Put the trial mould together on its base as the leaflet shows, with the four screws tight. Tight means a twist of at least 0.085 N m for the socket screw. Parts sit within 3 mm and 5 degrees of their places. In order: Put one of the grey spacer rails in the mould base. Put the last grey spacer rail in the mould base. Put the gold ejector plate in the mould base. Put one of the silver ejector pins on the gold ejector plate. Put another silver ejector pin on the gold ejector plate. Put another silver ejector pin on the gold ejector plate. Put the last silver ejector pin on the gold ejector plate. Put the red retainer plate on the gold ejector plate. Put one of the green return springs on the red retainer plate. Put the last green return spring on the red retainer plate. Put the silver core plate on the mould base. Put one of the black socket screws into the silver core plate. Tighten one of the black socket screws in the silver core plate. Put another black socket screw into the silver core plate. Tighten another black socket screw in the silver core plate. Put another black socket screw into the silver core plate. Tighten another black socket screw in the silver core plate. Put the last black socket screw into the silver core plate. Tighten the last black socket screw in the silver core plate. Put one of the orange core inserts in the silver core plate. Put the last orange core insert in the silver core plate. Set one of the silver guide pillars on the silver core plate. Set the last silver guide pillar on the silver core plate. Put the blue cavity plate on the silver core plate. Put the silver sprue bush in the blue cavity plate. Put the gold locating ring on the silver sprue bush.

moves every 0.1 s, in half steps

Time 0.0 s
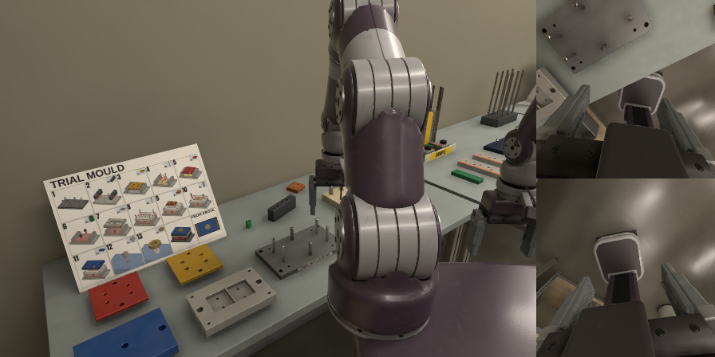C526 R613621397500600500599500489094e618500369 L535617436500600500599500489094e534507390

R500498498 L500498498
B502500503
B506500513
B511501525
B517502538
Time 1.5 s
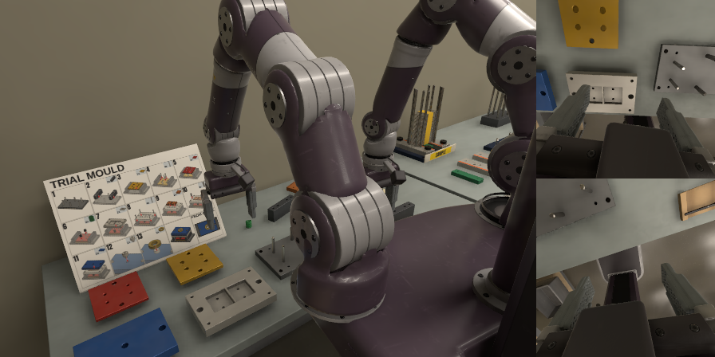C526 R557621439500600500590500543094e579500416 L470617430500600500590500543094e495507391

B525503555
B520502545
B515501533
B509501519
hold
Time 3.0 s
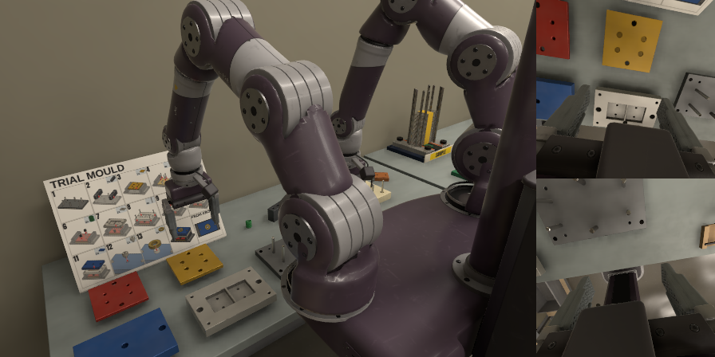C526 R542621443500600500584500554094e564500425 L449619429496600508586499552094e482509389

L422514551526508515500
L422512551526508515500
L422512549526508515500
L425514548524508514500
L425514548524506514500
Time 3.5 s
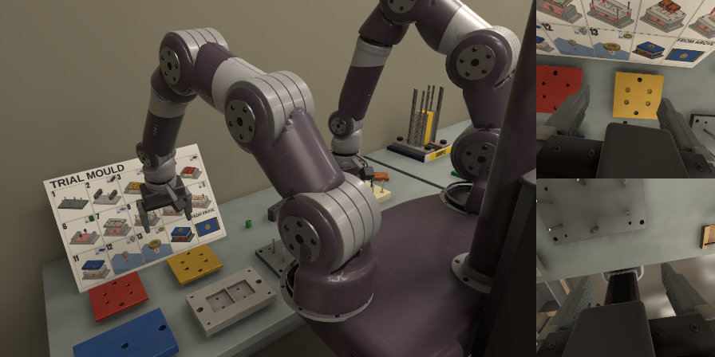C526 R541621443500600500584500554094e564500425 L429623443486595529589499545094e472518391

L424514550526506515500
L427514548524506514500
L452508530516504511500
hold
hold
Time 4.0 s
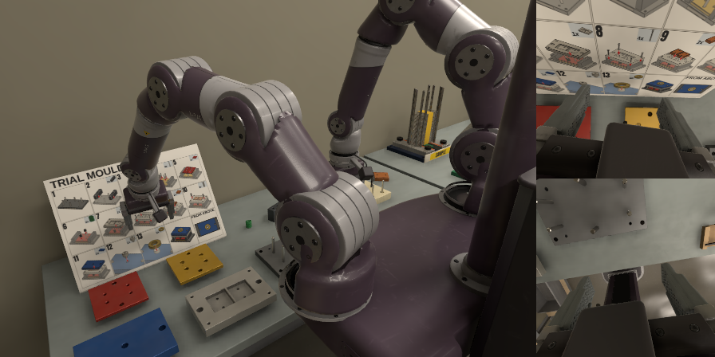C526 R541621443500600500584500554094e564500424 L416626451481588542591500542094e466528391

hold
hold
hold
hold
hold
L504498499
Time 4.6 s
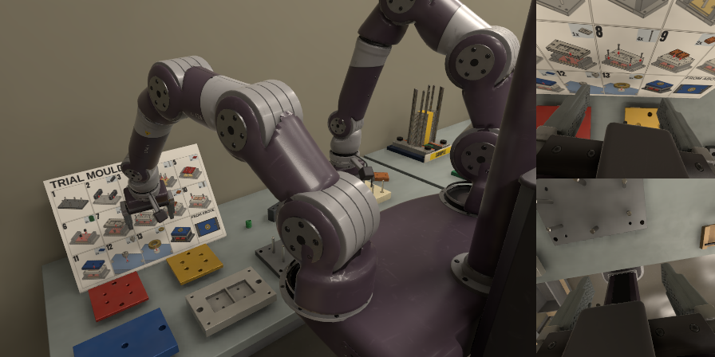C526 R541621443500600500584500554094e564500425 L416626451480588543591500542094e466528391

hold
hold
hold
L496476510511502504500
L490454521523502510500
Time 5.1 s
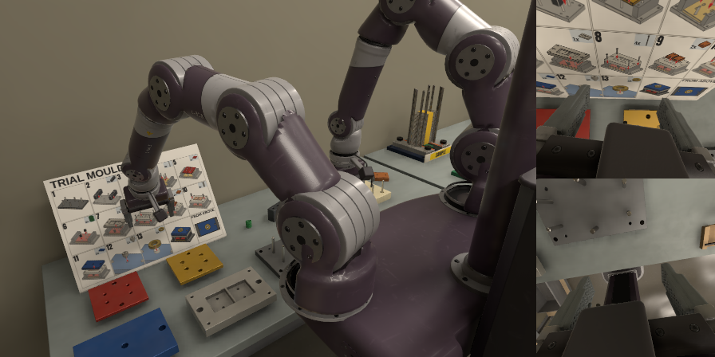C526 R541621444500600500584500554094e564500425 L416623452479586547591500542094e467528391

L488442522526500513500
L488444520526498513500
L488444522526500513500
L488444524526500513500
L488444524526500513500
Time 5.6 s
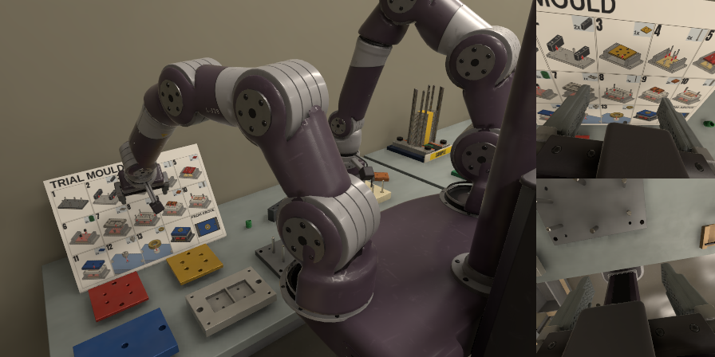C526 R541621443500600500584500554094e564500425 L412609459470569565591500542094e472528384

L490448521525500510500
L496466511517500507500
hold
L502496500
hold
L505502495
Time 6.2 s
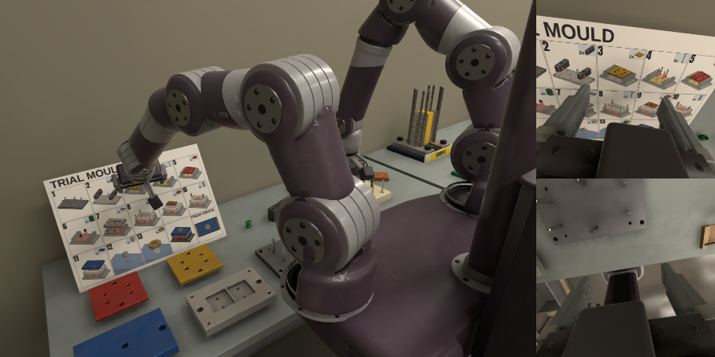C526 R541621443500600500584500554094e564500425 L411603461467561572591500542094e475531381

L522520469498500500500
L537538441496500499500
L543546426496500497500
L543546426496500497500e523508463
L541550426494502497500e517500471
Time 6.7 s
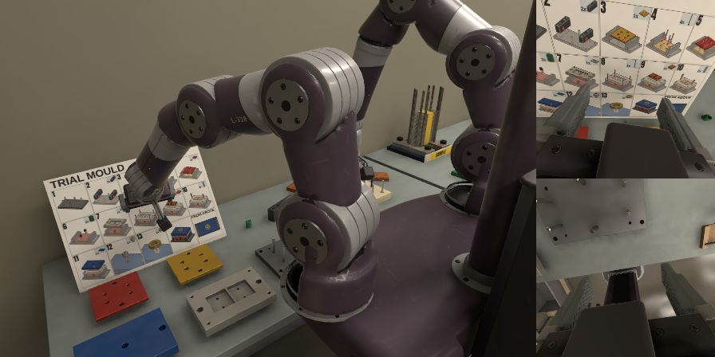C526 R541621443500600500584500554094e564500425 L419613447467563570591500542094e481533373

Re498500502 L541550428494502497500e511496473
Re500502498 L541548428494500497500e508494477
Re503502496 L541546426494500499500e504492478
Re503500496 L541546426494500499500e499494482
Re501500496 L543548426494500497500e493496483
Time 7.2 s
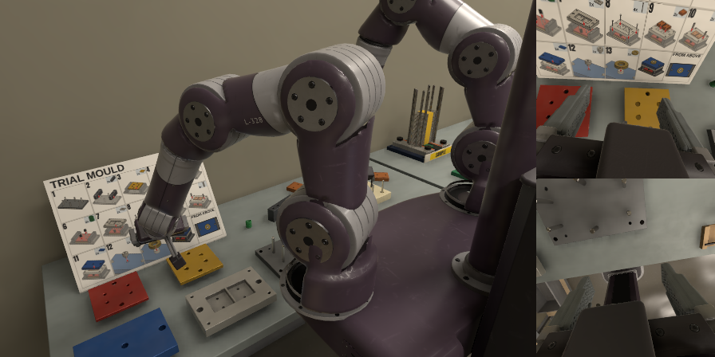C526 R541621443500600500584500554094e564500424 L429625428469567567591500542094e483532366

L543548426
L541546426496500497500
L542548424494500497500
L537546429
L524530454496500499500
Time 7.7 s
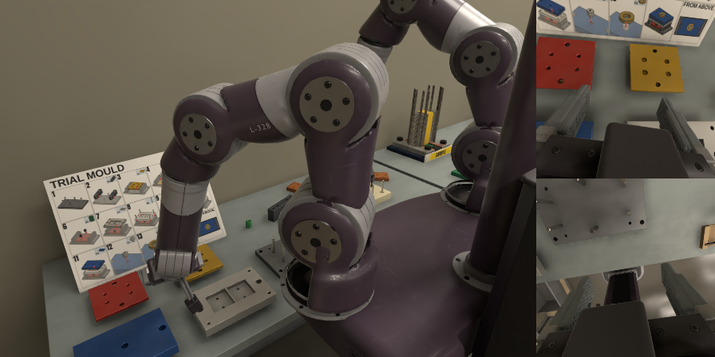C526 R541621443500600500584500554094e564500424 L439638409470570565591500542094e482534360

hold
hold
hold
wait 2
L502498498
hold
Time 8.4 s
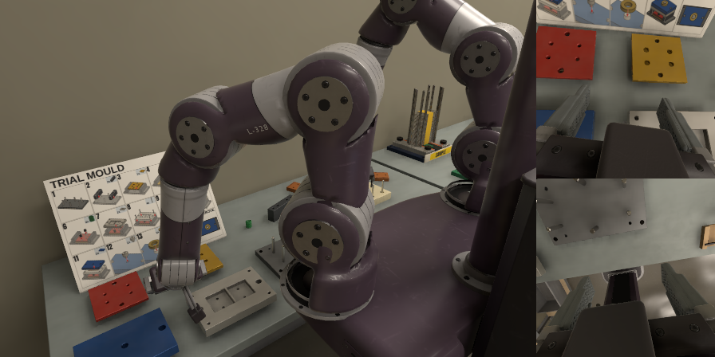C526 R541621443500600500584500554094e564500424 L440640407471571564591500542094e481535360

hold
R520500514500484500476
R540502529500470500500
R549504535500464500500
R550504537500462500500
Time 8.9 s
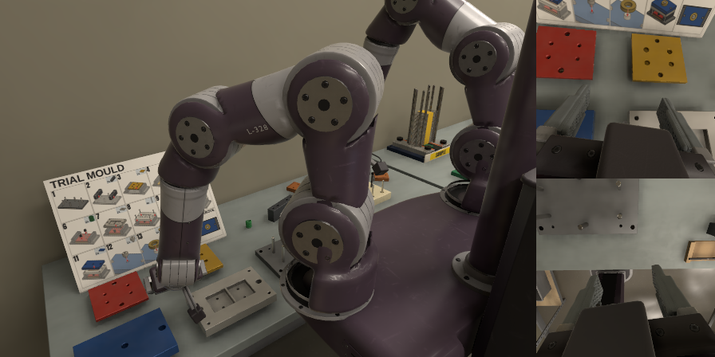C526 R549621449500600499571501570070e567500428 L440640407471571564591500542094e481535360

R548504539502460500500
R548502539502462500500
R546502537502462498500
R546502537502462498500
R546502537500462498500
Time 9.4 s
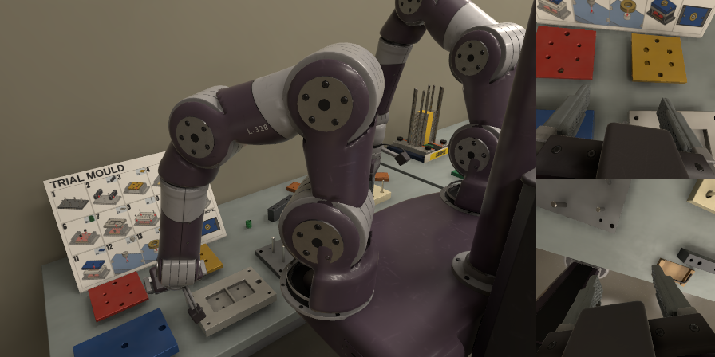C526 R560622459500600500543500590070e574501434 L440640407471571564591500542094e481535360

R548504537500462500500
R548504537502462500500
R548504539502462498500
R548504539502462498500
R546506539502462498476
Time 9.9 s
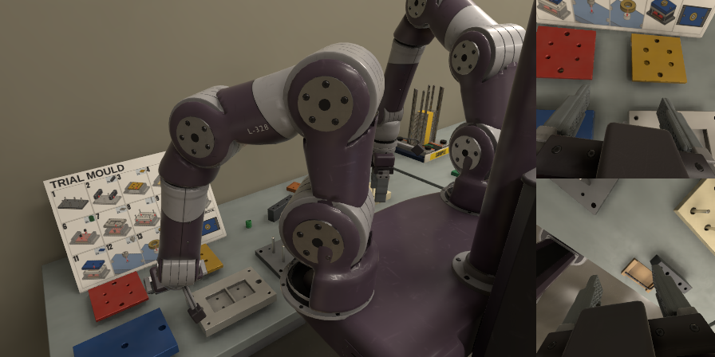C526 R571624468499600500513500599070e581503441 L440640407471571564591500542094e481535360

R546512539502464498500 L500498498
R546520539500466498500
R546524539500468500500
R546526537502468500500
R546526537502466498500
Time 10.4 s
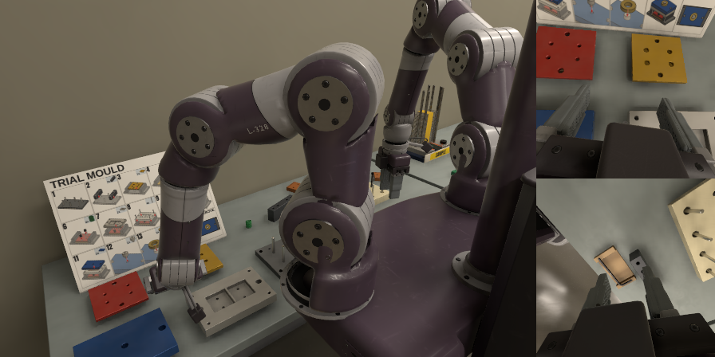C526 R584630479499600499479500598046e588509449 L440639407471571564591500542094e481535360

R546526539502466498500
R546524541502468498500
R544524538500468500500
R544522536500466500500
R540520536502470498500
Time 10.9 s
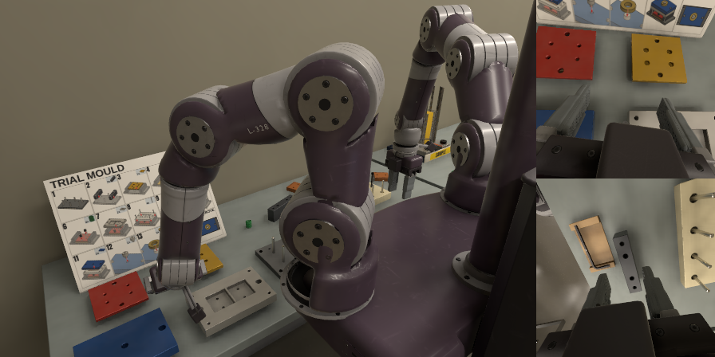C526 R595636490499600499451501587046e595517457 L440639407471571564591500542094e481535360

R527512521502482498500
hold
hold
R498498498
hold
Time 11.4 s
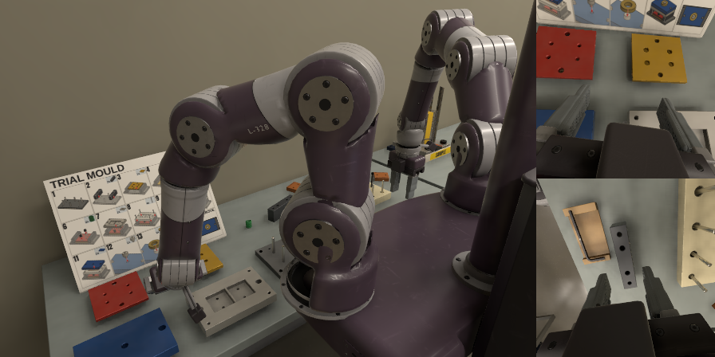C526 R597638492500600500446500584046e597519459 L440639407470571564591500542094e481535360

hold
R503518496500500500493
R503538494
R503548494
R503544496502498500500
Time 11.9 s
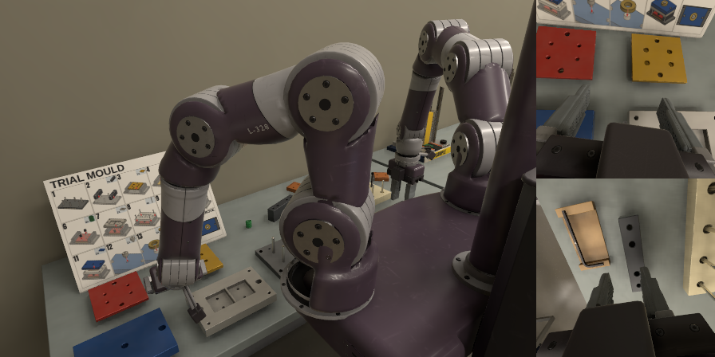C526 R598646491500600499446500584039e597524462 L440639407471571564591500542094e481535360

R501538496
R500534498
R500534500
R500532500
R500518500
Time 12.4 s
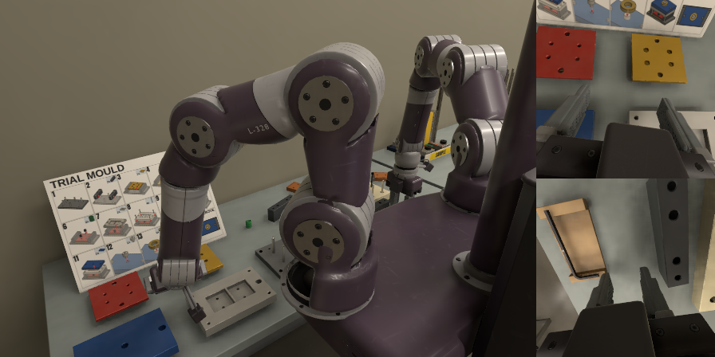C526 R598655491500600500446500584039e597532466 L440639407470571564591500542094e481534360

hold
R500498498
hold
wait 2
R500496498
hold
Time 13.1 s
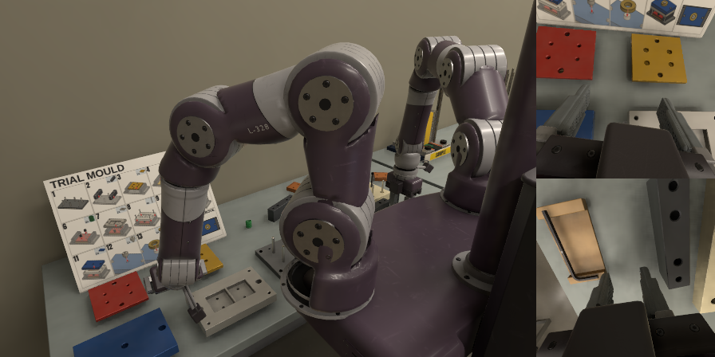C526 R598655491500600500446500584039e597533466 L440639407470571564591500542094e481535360

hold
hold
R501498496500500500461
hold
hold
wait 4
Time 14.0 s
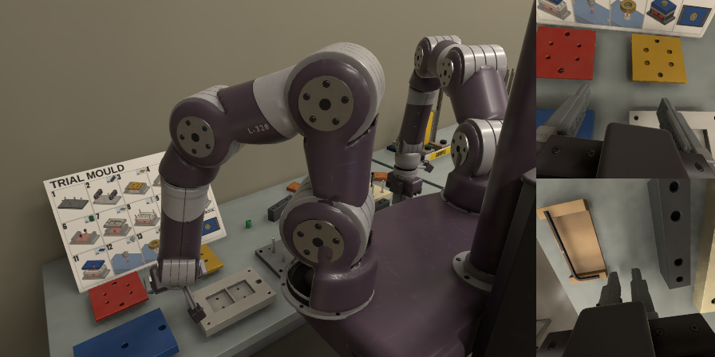C526 R598655491500600500446500584003e597532466 L440639407470571564591500542094e481534360

hold
hold
hold
R498480500500500500540
R494462499500500500540
R492452499500500500533
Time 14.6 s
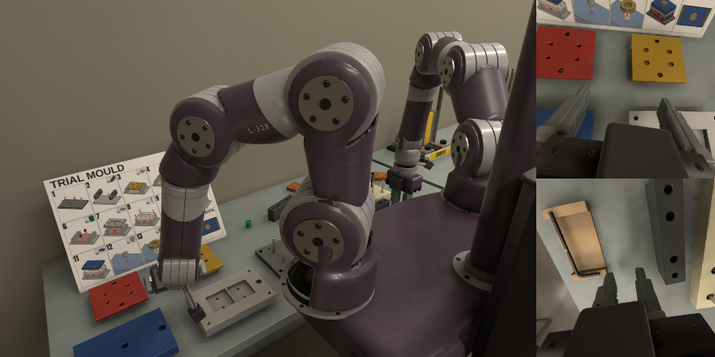C526 R597652491500600500446500584028e597529464 L440639407470571564591500542094e481534360

R489452502
R472466511500496500500
R452482518500494500500
R442492520500492500500
R442492520500492502500
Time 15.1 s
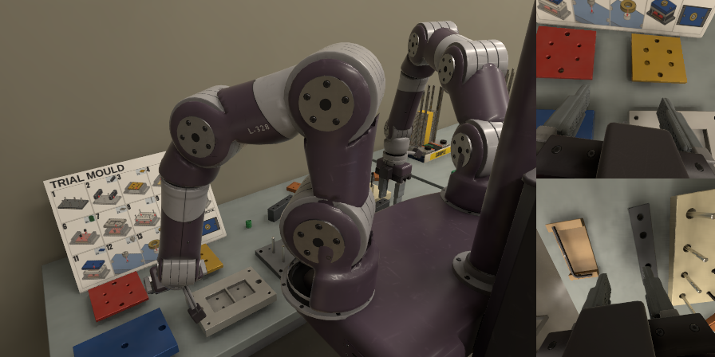C526 R588644495500600500443500582046e591525462 L440639407470571564591500542094e481535360

R455500514500494502500
R468508507
R483508503
hold
hold
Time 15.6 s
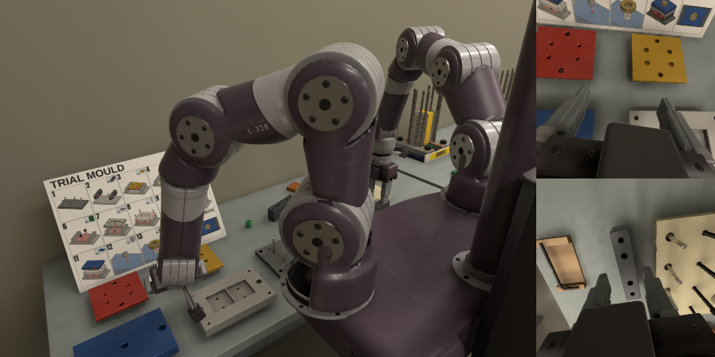C526 R580645497500600500440500580046e586527463 L440639407470571564591500542094e481534360

hold
R500514498
R500528500
R500536500
R502534500
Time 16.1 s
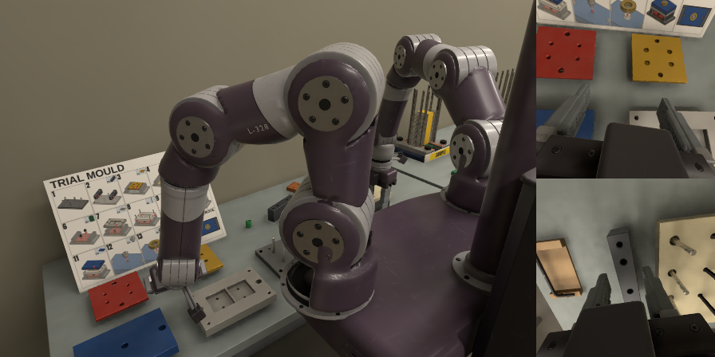C526 R580651497500600500440500580046e586531465 L440639407471571564591500542094e481534360

R502532498
R500528498
R500518498
hold
hold
hold
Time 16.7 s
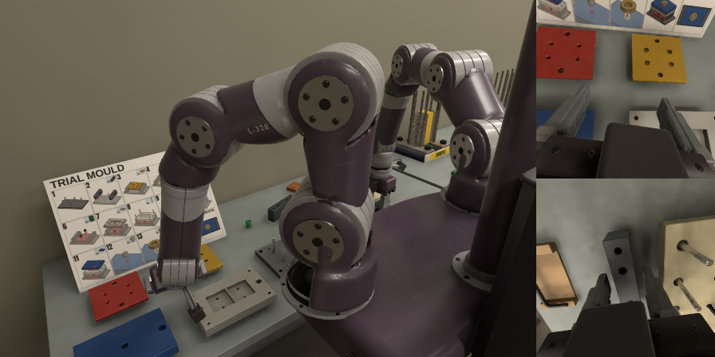C526 R580656498500600500440500580046e585536467 L440639407470571564591500542094e481534360

R500498498500498498466
hold
R500498498500500500500
hold
hold
hold
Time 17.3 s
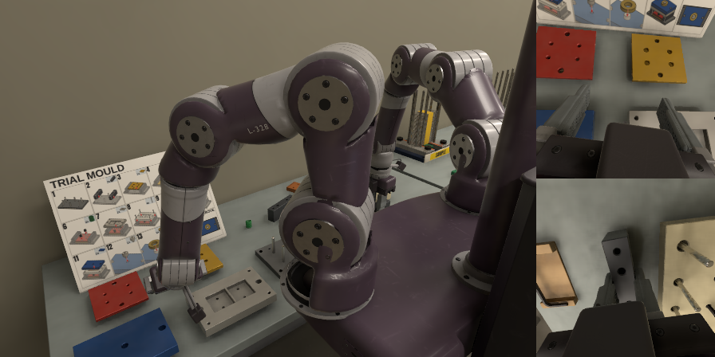C526 R580656498500600500440500580026e585536467 L440639407470571564591500542094e481534360

R501484496
R501464494500502500500
R496434489500510500500
R488414478500520500500
R475420471500530500500 L501498496
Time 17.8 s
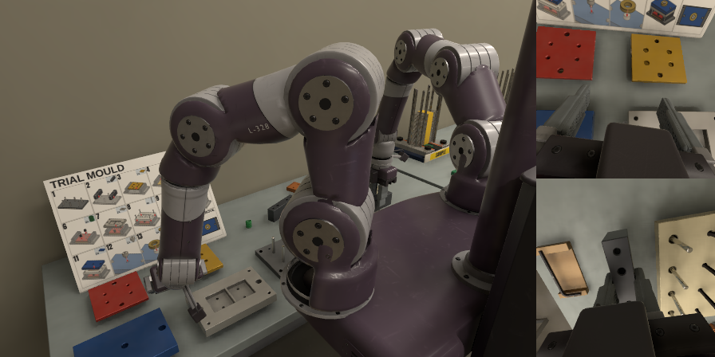C526 R579645495500600500446500584026e585526462 L440639407470571564591500542094e481534360

R463442467500536502500
R458454464500538502500
R457458466498538500500
R461470469498538500500
R462486473500538502500
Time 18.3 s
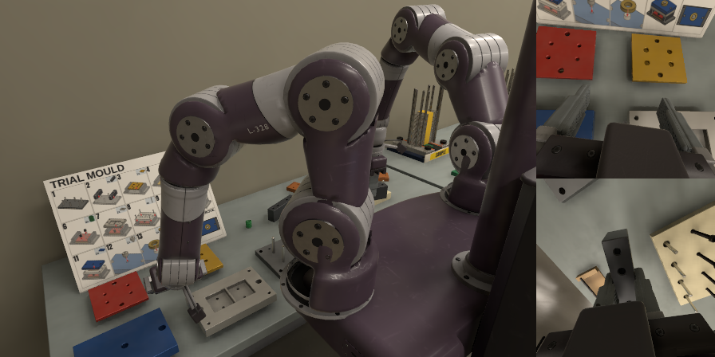C526 R569633487500600500477500597026e579515454 L440639407470571564591500542094e481534360

R462496475500538502500
R461496479500538500500
R461496477500536500500
R461496477500538500500
R464496475500538502500
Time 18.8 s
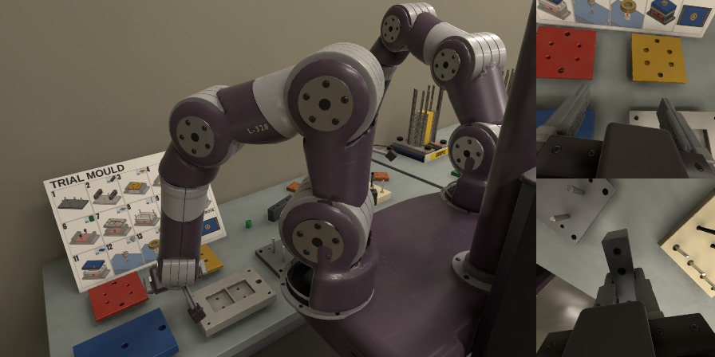C526 R559633481500600500512500599026e572515450 L440639407470571564591500542094e481534360

R464494475500538502500
R464494475500536500500
R461494477500536500500
R459494477500538502500
R462494475500538502500
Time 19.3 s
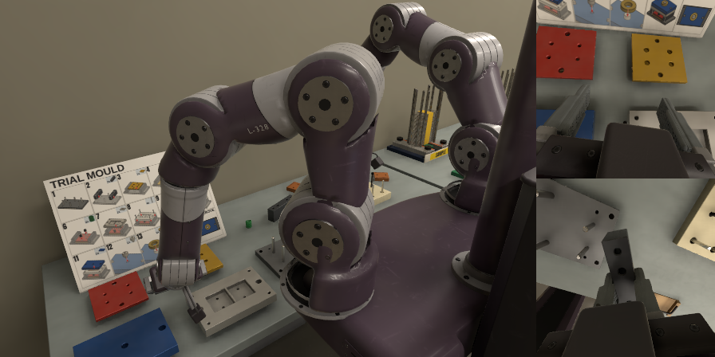C526 R548633475500600500545500589026e566514446 L440639407470571564591500542094e481534360

R464494475500538500500
R464494475500536500500
R464496475500536502500
R464498475500536502500
R471504483500532500500
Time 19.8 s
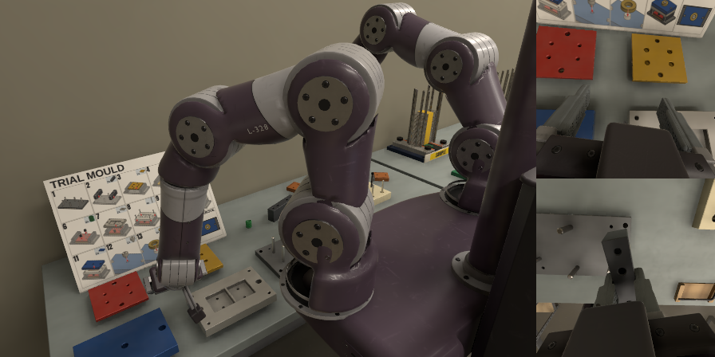C526 R538632469500600500572500569026e560514442 L440639407470571564591500542094e481534360

R476512488500526500500
R479516490500522502500
R481514491500520502500
R491506492
hold
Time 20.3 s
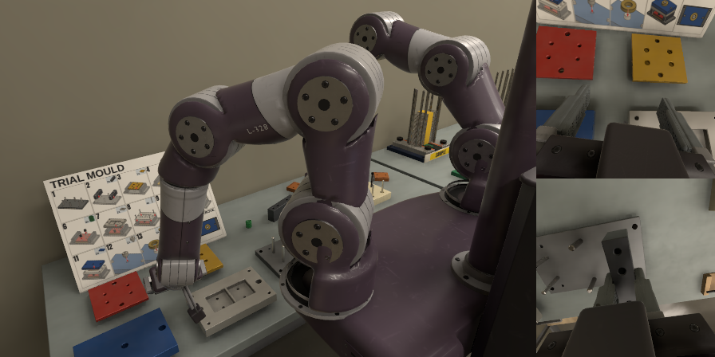C526 R533636466500600500584500554026e555518442 L440640407471571564591500542094e481534360

hold
hold
hold
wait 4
R504502501500502500500
R504506501
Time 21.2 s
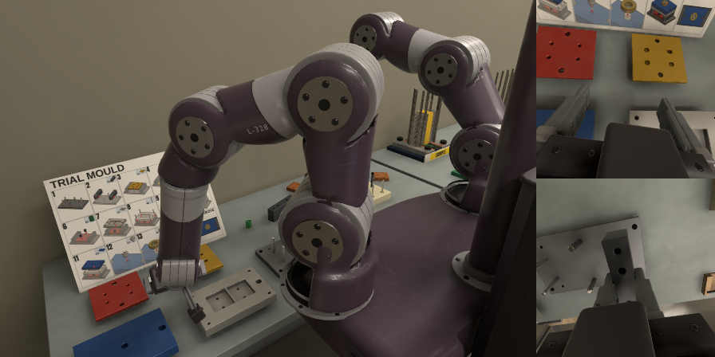C526 R533637467500600500584500554026e555518442 L440639407471571564591500542094e481534360

R502508500
R502506498
R502502498
hold
hold
R502498498
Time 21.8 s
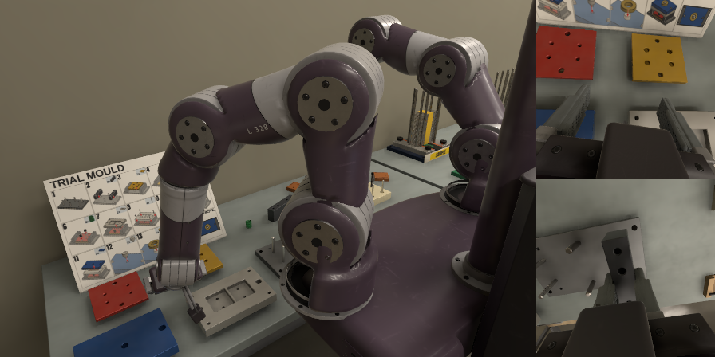C526 R533639467500600500585500553026e555519443 L440639407471571564591500542094e481534360

R500500498
R500502498
R500504498
R502506498
R502506500500500502500
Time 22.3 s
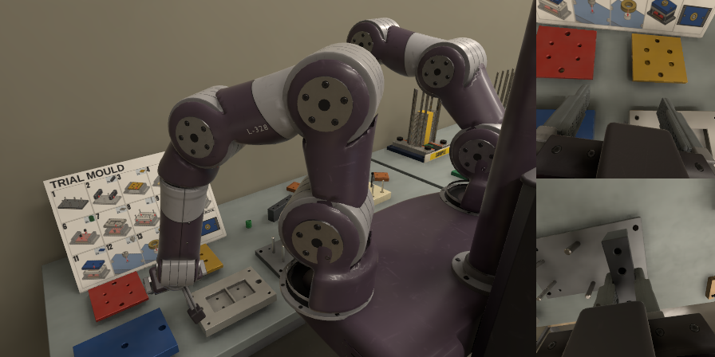C526 R533641466500600500584500554026e554521443 L440639407471571564591500542094e481534360

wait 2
R502496500
hold
R502498500500500500500
R502510498
R502522498
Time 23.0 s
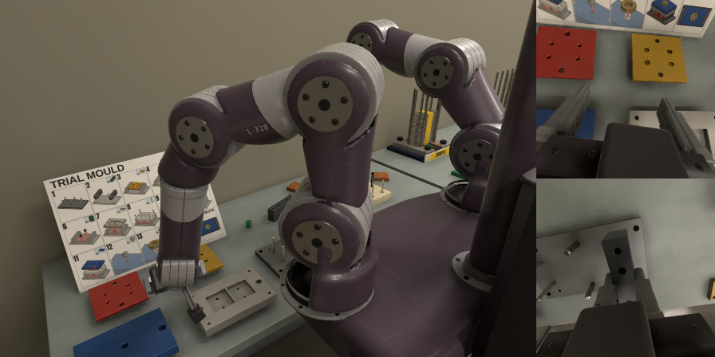C526 R533642467499600499584501554026e554522444 L440639407471571564591500542094e481534360

R502526498
R502524498
R502524498
R502526498
R502520498
